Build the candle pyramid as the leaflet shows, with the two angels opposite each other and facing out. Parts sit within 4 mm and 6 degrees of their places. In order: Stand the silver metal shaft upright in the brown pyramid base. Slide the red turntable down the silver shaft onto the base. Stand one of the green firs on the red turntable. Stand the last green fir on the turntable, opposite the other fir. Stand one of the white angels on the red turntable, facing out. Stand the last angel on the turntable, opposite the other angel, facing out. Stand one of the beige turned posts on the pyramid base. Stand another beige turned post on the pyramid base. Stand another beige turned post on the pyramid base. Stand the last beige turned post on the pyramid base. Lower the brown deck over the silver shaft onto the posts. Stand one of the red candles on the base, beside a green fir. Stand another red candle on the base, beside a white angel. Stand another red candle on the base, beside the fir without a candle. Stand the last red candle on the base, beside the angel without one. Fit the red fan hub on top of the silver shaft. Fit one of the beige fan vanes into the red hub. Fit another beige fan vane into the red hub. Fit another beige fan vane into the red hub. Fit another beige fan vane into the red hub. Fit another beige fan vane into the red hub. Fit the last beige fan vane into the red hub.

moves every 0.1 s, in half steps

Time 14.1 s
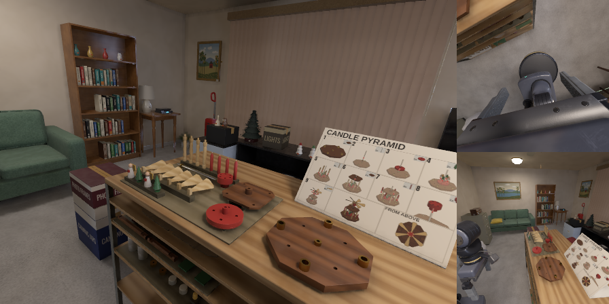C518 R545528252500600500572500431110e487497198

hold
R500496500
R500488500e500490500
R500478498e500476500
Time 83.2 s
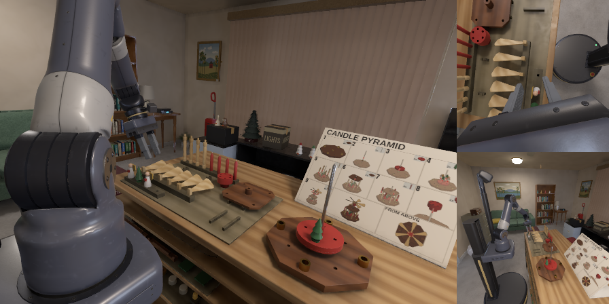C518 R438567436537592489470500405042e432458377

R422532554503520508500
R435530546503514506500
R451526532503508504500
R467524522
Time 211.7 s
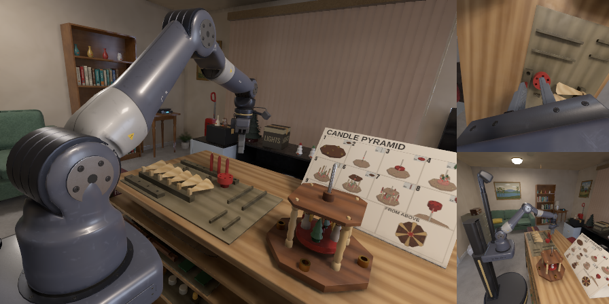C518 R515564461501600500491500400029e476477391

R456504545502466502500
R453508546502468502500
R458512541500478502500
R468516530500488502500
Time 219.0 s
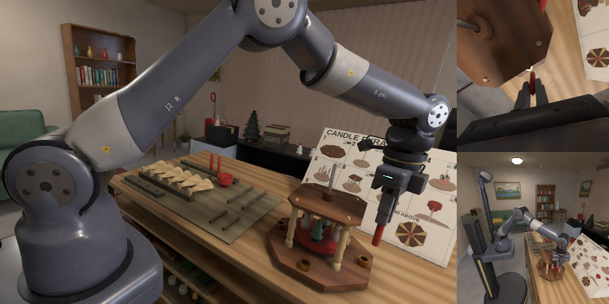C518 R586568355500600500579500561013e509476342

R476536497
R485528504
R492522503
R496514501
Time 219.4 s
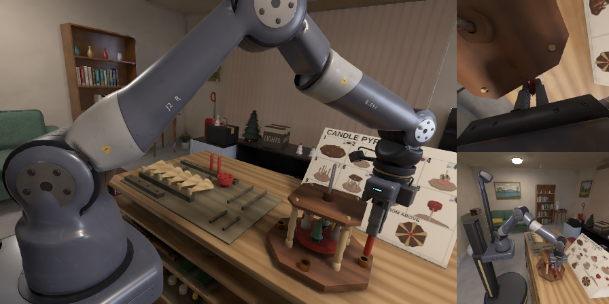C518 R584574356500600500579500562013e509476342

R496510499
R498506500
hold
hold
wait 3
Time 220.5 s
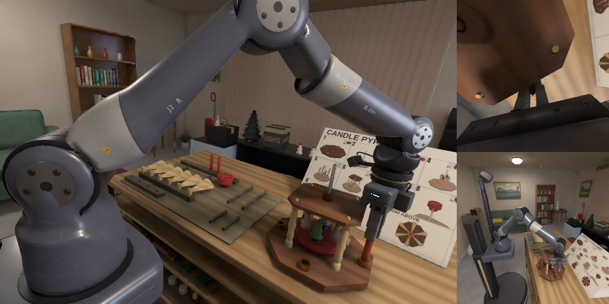C518 R584576356500600500579500562013e510477342

R498508500
R498508500
R498508498
R498508498
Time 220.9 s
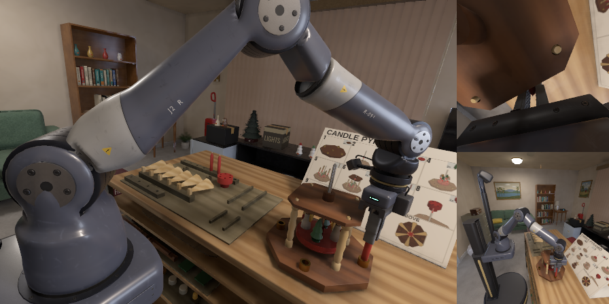C518 R584578356500600500579500562013e511478343

R498508498
R498506500
R498506500
R498506500
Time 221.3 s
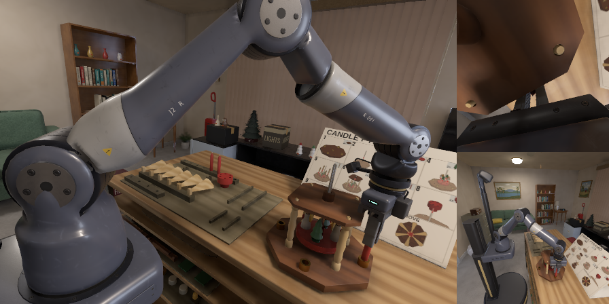C518 R584580356500600500579500562013e512479343

hold
hold
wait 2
R498500498500500500516
hold
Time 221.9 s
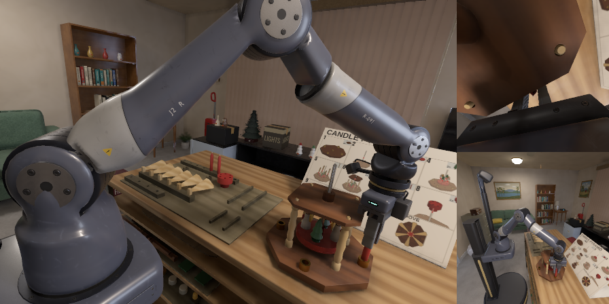C518 R584581356500600500579500562023e512479343

R498498500
hold
R498492500
R498484498
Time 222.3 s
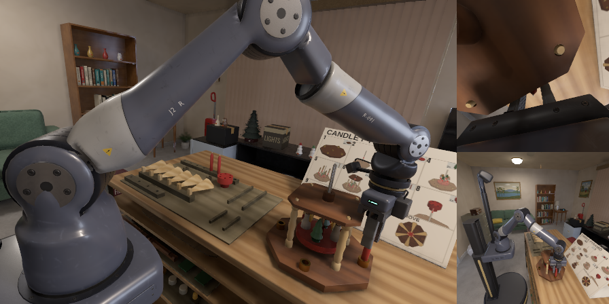C518 R584580356500600500579500562029e512479343

R500474498
R500466500
R500458500
R502450498
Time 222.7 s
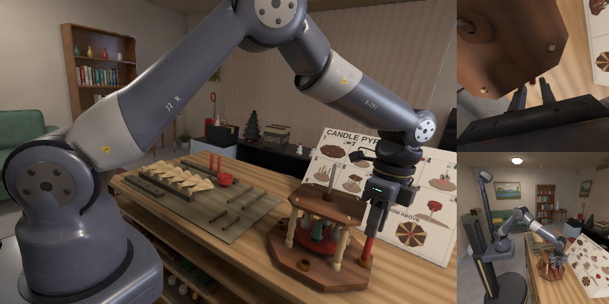C518 R584572356501600500579500562029e509476342

R507442507
R510436519
R502438543500504500500
R487446567500508500500
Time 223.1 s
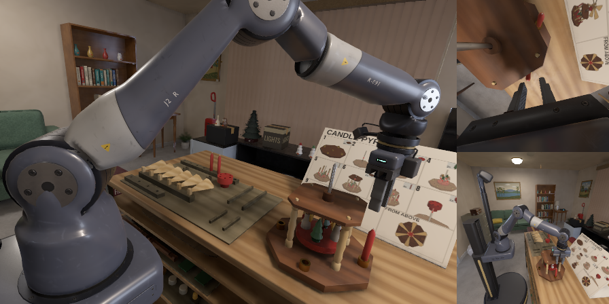C518 R585559362500600500580500560029e507474344

R471460585500510500500
R461474594500514500500
R455484593500516500500
R449490592500518500500
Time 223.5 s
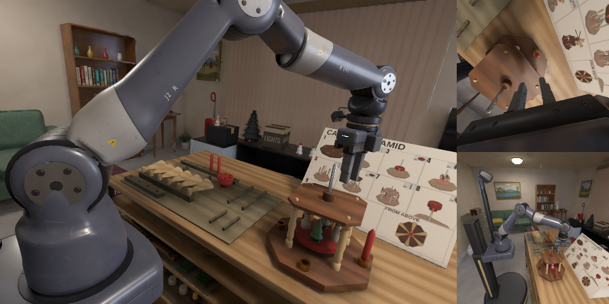C518 R577554383501600499586500551029e502471352

R444496589502518500500
R440500585502516500500
R437502580500516500500
R433506580500518500500
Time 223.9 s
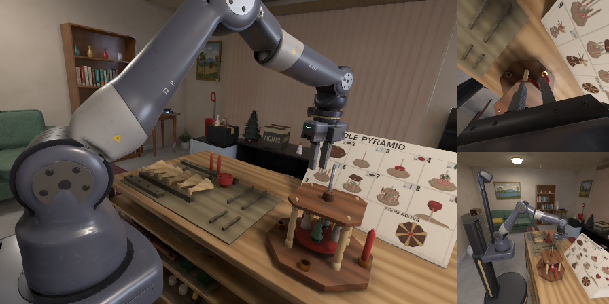C518 R563554402501600499592500539029e495469360

R429510579502518500500
R429510575502516500500
R428512573500516502500
R426514573500518502500
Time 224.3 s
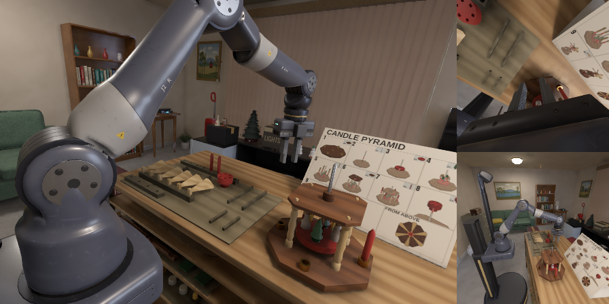C518 R548557419500600499596500527029e488467368

R426514573502518500500
R426514571502516500500
R426514573500516500500
R428512573500518500500
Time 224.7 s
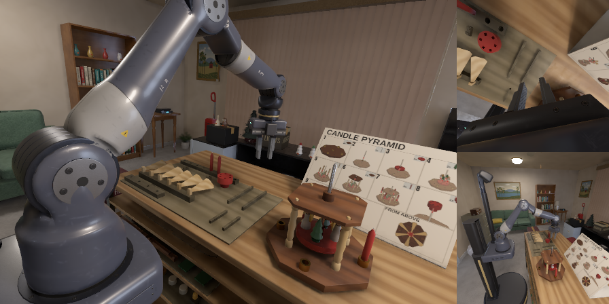C518 R532560435500600499599500514029e482468375

R430510573502518500500
R429510575502516500500
R431508578502516502500
R433506580502518502500
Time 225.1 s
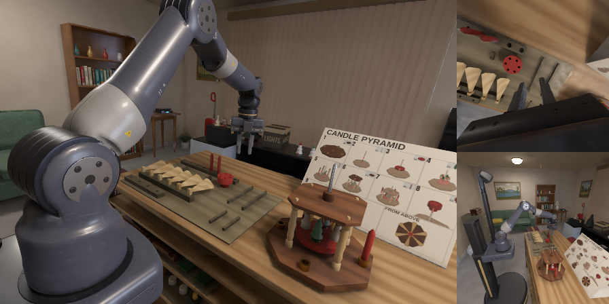C518 R517563452500600500600500500029e476472384

R437506578500518500500
R437506580500516500500
R439508579502514500500
R447514568502510500500
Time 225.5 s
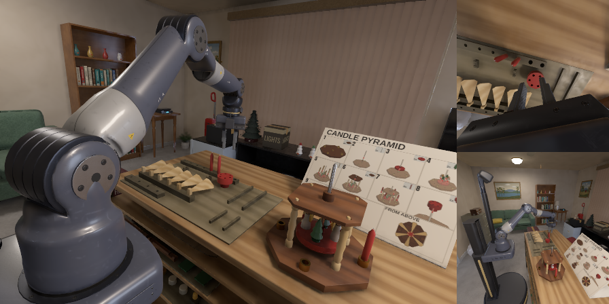C518 R503565470500600500599500489029e471479395

R456516555502506500500
R466516540
R476514525
R486514514
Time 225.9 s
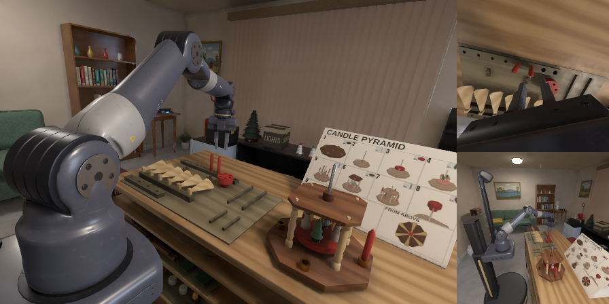C518 R496568479500600500599500487029e468486402

R493514507
R498512502
R498506498
hold
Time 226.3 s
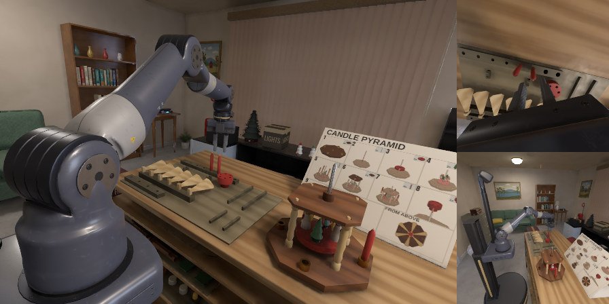C518 R496571479500600500599500487029e468488403

hold
hold
R500498498500502500500
hold
R501498496500500500500
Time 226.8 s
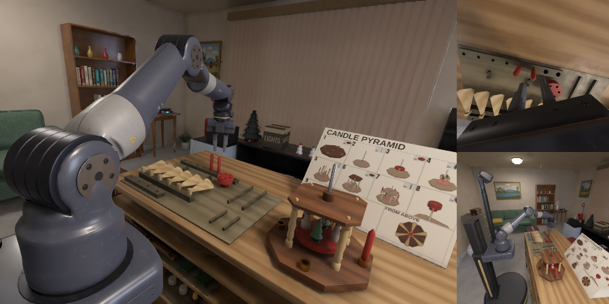C518 R496571479500600500599500486029e468488403

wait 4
R502498498
hold
hold
hold
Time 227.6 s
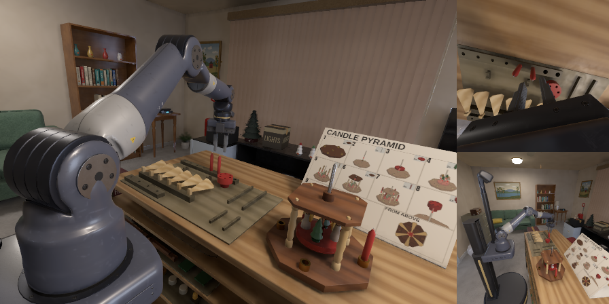C518 R496571479500600500599500486029e468488403

R501516496
R500534498
R500542498
R500542498
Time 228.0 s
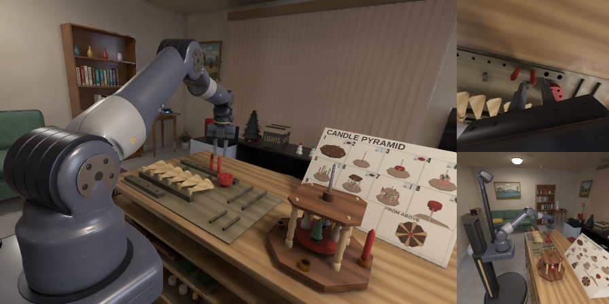C518 R496577479500600500599500486029e469491404

R501534496
R501526496
R501518496
R500512498
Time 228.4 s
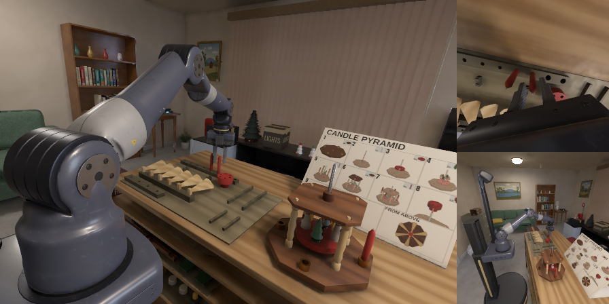C518 R496584479500600500599500486029e469493406

hold
R500500498
hold
hold
R500498498500500500480
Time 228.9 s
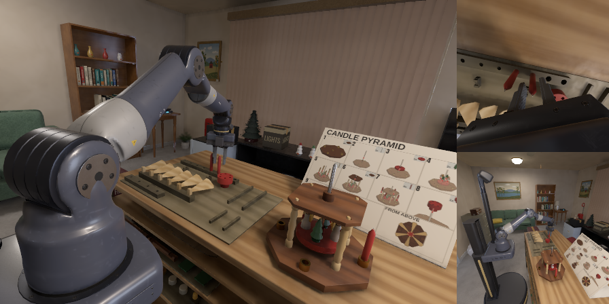C518 R496585479500600500599500486029e469494406

hold
hold
hold
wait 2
R501496496
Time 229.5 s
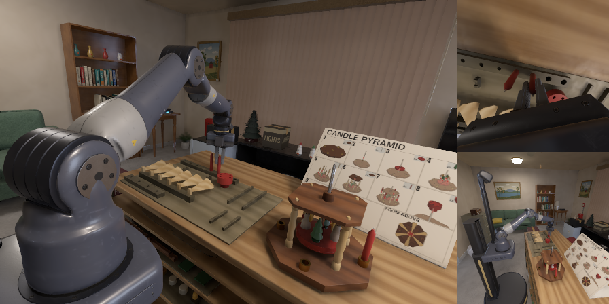C518 R496585479500600500599500486013e469494406

R501488496
R501480496
R499470494
R499464490
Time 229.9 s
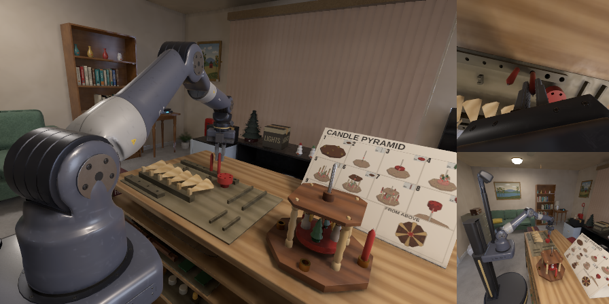C518 R496580479500600500599500486013e469491405

R501456474
R506450456
R513448433500502500500
R521452416500504500500
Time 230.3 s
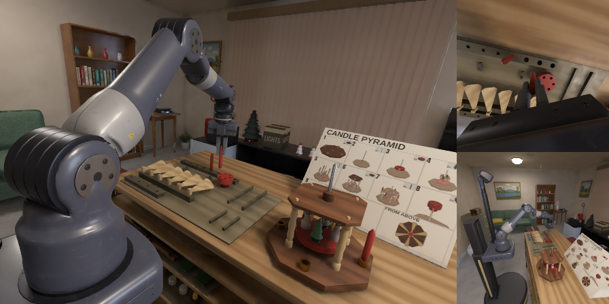C518 R498570468500600501599500485013e468480397

R531464405500504500500
R536476400498504500500
R536486398498506500500
R532492397500506500500
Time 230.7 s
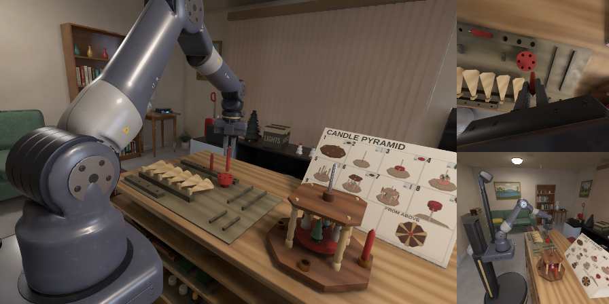C518 R505566447500600500598500481013e470467383

R526494395500506500500
R520496392498506500500
R514498391498506500500
R508500392500506500500
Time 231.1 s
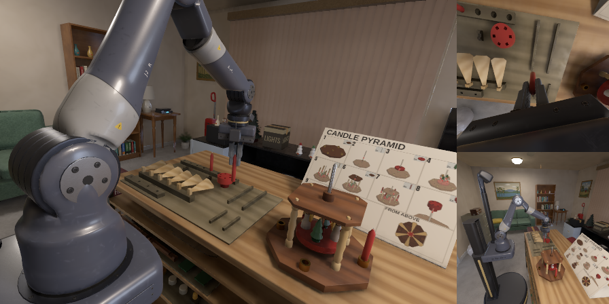C518 R509565423500600500597500477013e469459369

R502500391500506500500
R498500393500506500500
R498502391498506500500
R502504391498506500500
